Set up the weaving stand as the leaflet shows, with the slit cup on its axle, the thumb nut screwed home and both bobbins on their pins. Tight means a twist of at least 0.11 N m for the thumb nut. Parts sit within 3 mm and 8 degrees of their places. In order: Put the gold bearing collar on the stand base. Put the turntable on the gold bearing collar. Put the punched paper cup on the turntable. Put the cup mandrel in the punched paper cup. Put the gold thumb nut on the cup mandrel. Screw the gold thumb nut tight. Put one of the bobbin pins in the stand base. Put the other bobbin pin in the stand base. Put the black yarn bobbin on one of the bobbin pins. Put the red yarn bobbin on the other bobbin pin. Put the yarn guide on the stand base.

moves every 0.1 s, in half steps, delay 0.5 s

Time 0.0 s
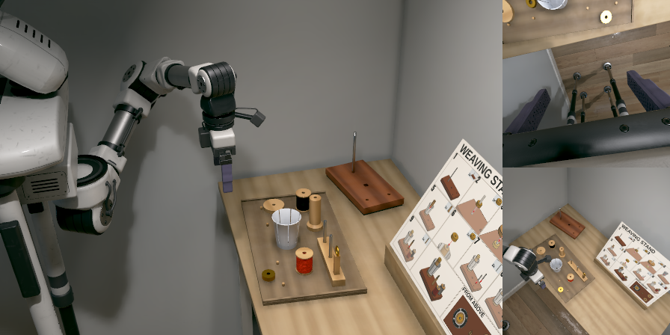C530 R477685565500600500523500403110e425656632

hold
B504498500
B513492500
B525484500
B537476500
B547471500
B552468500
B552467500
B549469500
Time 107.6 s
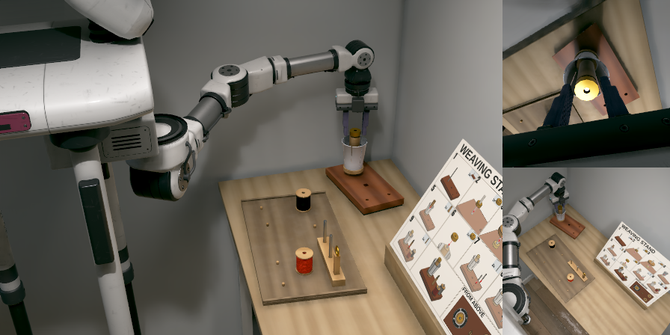C530 R563711661500600500600500509040e480657627

R500500500501386498500
R499500502500386500500
R500500500500386500500
R500500500500386500500
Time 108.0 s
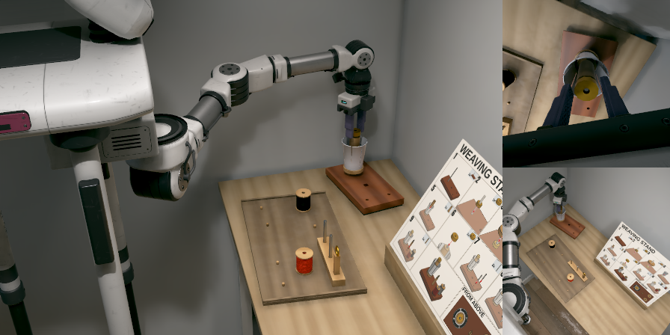C530 R563711661500600500561500579040e480655626

R500498500501386498500
R500500500501394498500
R500500500500432500500
hold
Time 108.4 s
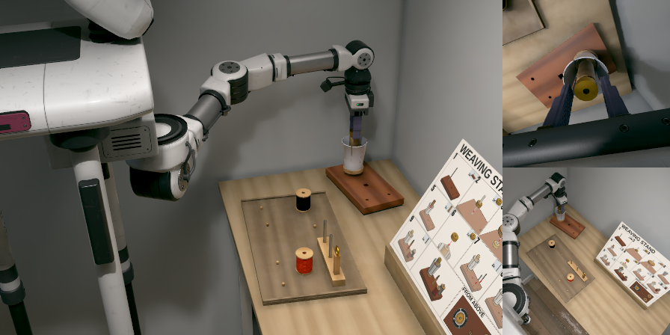C530 R563711661500600500485500599040e480654626

R500500500500496500500
hold
R500500500500500500497
R500500500500500500496
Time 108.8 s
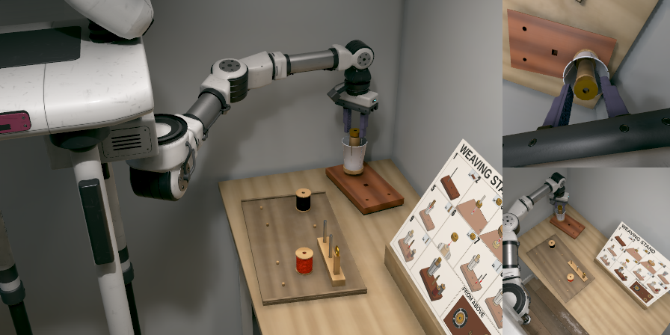C530 R563711661500600501419500559040e479653626

R501500498500500500508
R500500500500500500497
hold
hold
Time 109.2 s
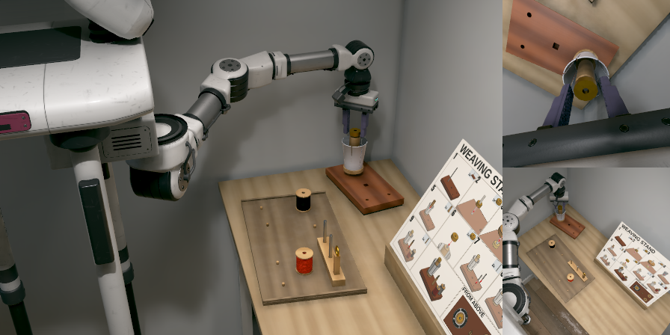C530 R563711661500600500412500548040e479653626

hold
hold
R500500500500500500497
hold
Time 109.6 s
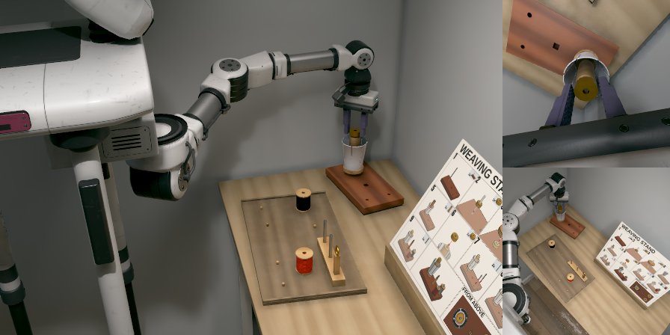C530 R563711661500600500412500548036e480653626

R500500500500500500497
hold
R500500500500512500500
R500500500500534500496
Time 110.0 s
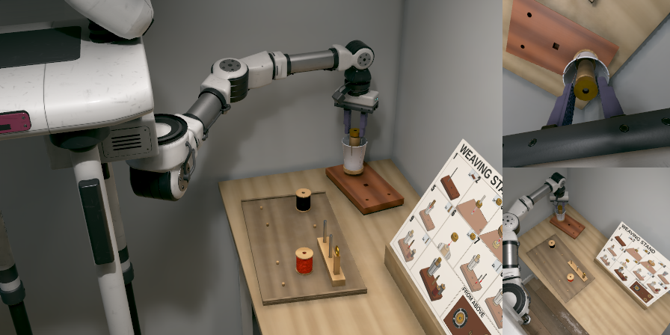C530 R563711661500600500412500548033e480653626

R500500500500562500508
R500500500500590500500
R500500500500608500500
R500500500500614500500
R500500500500614500500
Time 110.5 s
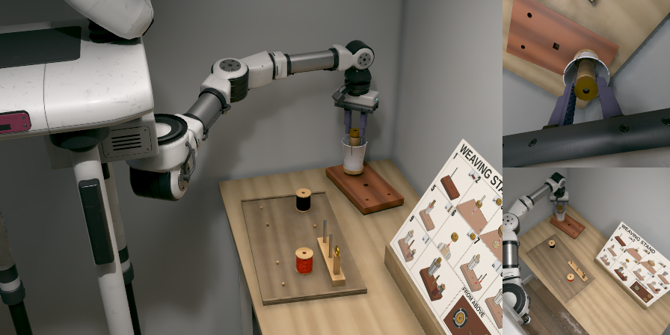C530 R563711661500600500414500551031e480653626

R500500500500612500500
R500500500500614500500
R500500500500614500500
R500500500500614500500
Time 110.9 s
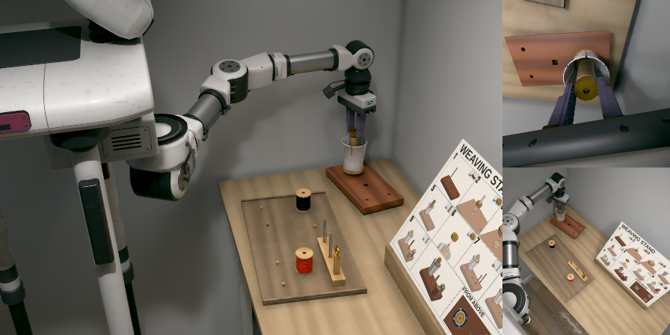C530 R563711661500600500456500590031e479654626

R500500500502614501500
R500500500502614501500
R500500500500614500500
R500500500499614502500
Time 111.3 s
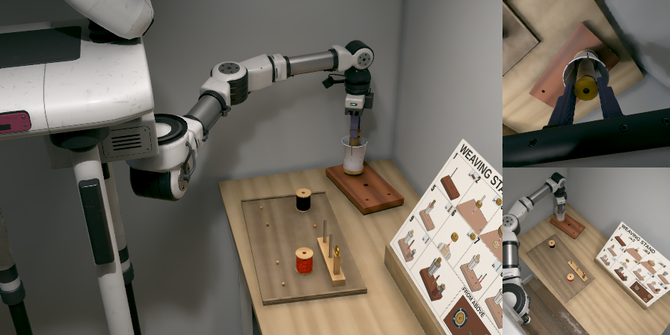C530 R563711661500600500535500594031e479655627

R500500500500614500500
R500500500500612500500
R500500500500612500500
R500500500500602500500
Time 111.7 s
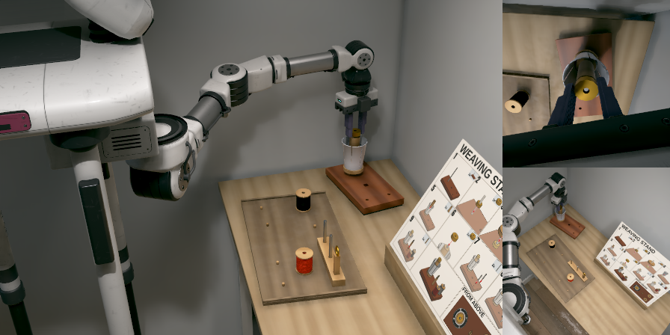C530 R563711661500600500592500538031e479656627

R500500500500580500500
R500500500500552500500
R500500500500524500500
hold
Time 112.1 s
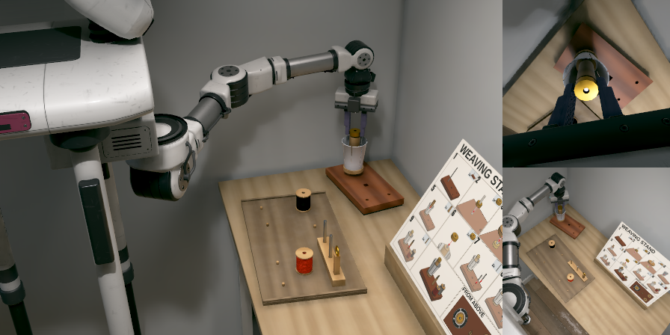C530 R563711662500600500591500459031e479657627

hold
R500500500500500500514
R500500500500500500509
hold
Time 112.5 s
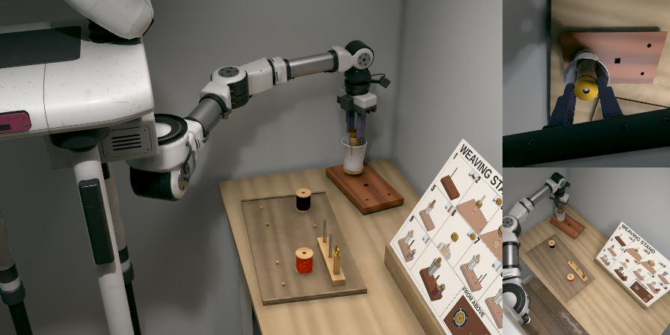C530 R563711662500600500554500416031e480658627

hold
R500500500500492500500
R500500500500454500500
R500500500500414500500
R500500500500392500500
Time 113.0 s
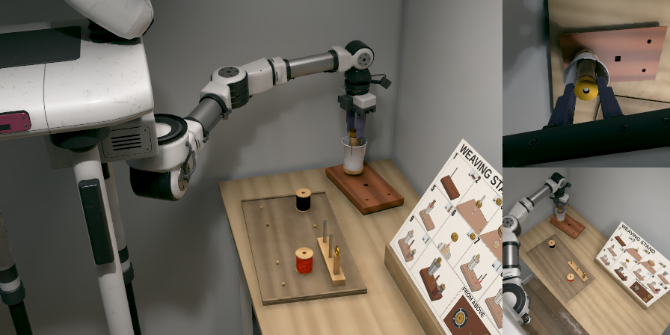C530 R563711662500600500551500414038e480658627

R500500500500386500500
R500500500500386500500
R500500500500386500500
R500500500500386500500
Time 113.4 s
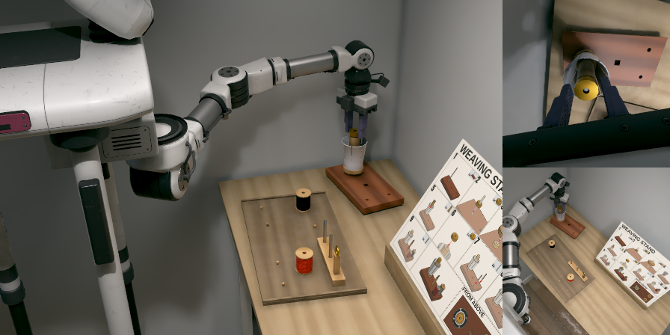C530 R563711662500600500568500427040e480658627

R500500500500386500500
R500500500500388500500
R498500499500386500500
R498500499500386500500
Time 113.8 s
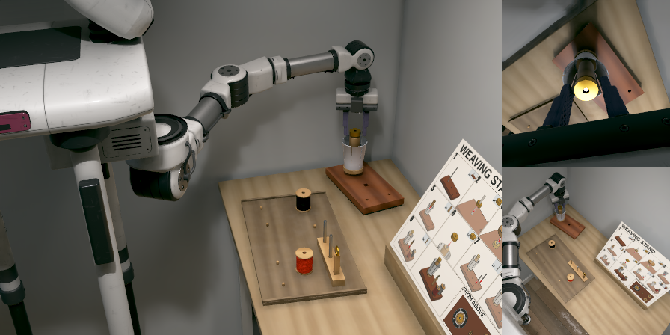C530 R563711662500600500600500499040e480657627

R500500500500386500500
R500500500501386498500
R500500500501386498500
R499500502500388500500
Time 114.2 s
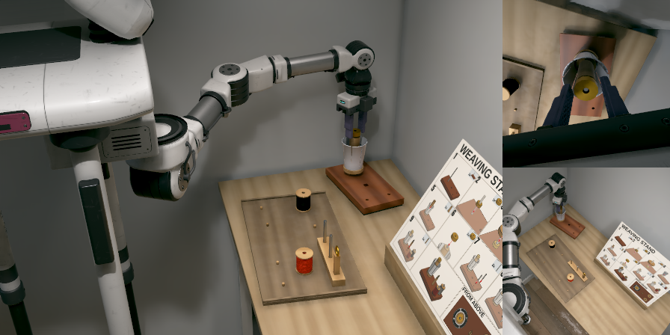C530 R563711661500600500570500572040e480656626

R500500500500388500500
R500500500500386500500
R500498500500394500500
R500500500500432500500
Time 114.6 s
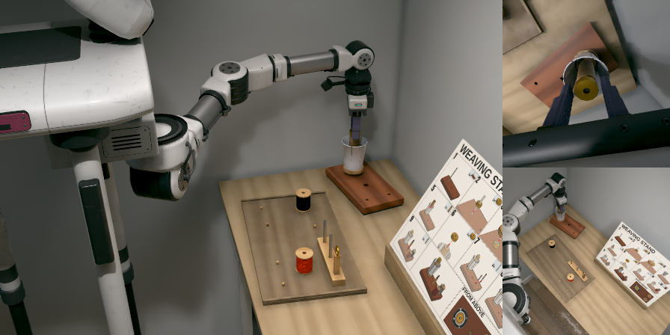C530 R563711661500600500495500600040e480655626

R501500498500472500500
R500500500
hold
R500500500500502500497
